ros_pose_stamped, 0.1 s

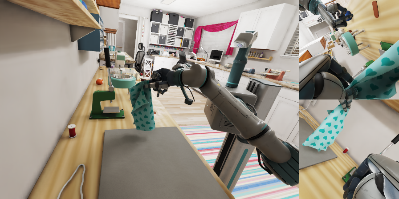R 468 56 145, 21 22 -95, 68 67 30, 0, tips 21 44 80, 18 49 119, 6 36 87, -8 31 78, -20 32 71. L 502 301 271, 94 17 -31, -16 99 5, 0, tips 17 -42 123, 24 -60 122, 6 -55 125, -8 -29 64, -17 -31 56. Camera 402 848 431, 13 -92 -37, -98 -19 11
right_pose: {position: {x: 0.4677, y: 0.0557, z: 0.1454}, orientation: {x: 0.382, y: 0.912, z: 0.141, w: 0.054}}
right_gripper: {position: 0.0000}
right_thumb: {thumb_x: 0.0215, thumb_y: 0.0444, thumb_z: 0.0802}
right_index: {index_x: 0.0179, index_y: 0.0494, index_z: 0.1192}
right_middle: {middle_x: 0.0064, middle_y: 0.0363, middle_z: 0.0865}
right_ring: {ring_x: -0.0085, ring_y: 0.0311, ring_z: 0.0779}
right_little: {little_x: -0.0195, little_y: 0.0321, little_z: 0.0710}
left_pose: {position: {x: 0.5017, y: 0.3008, z: 0.2712}, orientation: {x: -0.048, y: 0.809, z: 0.068, w: 0.582}}
left_gripper: {position: 0.0000}
left_thumb: {thumb_x: 0.0171, thumb_y: -0.0424, thumb_z: 0.1227}
left_index: {index_x: 0.0239, index_y: -0.0596, index_z: 0.1223}
left_middle: {middle_x: 0.0059, middle_y: -0.0548, middle_z: 0.1247}
left_ring: {ring_x: -0.0079, ring_y: -0.0289, ring_z: 0.0640}
left_little: {little_x: -0.0169, little_y: -0.0312, little_z: 0.0561}

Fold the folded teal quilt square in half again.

right_pose: {position: {x: 0.4679, y: 0.0555, z: 0.1453}, orientation: {x: 0.382, y: 0.912, z: 0.142, w: 0.054}}
right_thumb: {thumb_x: 0.0211, thumb_y: 0.0446, thumb_z: 0.0800}
right_index: {index_x: 0.0175, index_y: 0.0488, index_z: 0.1192}
right_middle: {middle_x: 0.0066, middle_y: 0.0362, middle_z: 0.0865}
right_ring: {ring_x: -0.0083, ring_y: 0.0309, ring_z: 0.0785}
right_little: {little_x: -0.0187, little_y: 0.0326, little_z: 0.0714}
left_pose: {position: {x: 0.5008, y: 0.2978, z: 0.2715}, orientation: {x: 0.011, y: 0.811, z: 0.112, w: 0.575}}
left_gripper: {position: 0.0002}
left_thumb: {thumb_x: 0.0173, thumb_y: -0.0630, thumb_z: 0.1129}
left_index: {index_x: 0.0228, index_y: -0.0533, index_z: 0.1206}
left_middle: {middle_x: 0.0051, middle_y: -0.0407, middle_z: 0.1176}
left_ring: {ring_x: -0.0082, ring_y: -0.0287, ring_z: 0.0631}
left_little: {little_x: -0.0162, little_y: -0.0310, little_z: 0.0573}
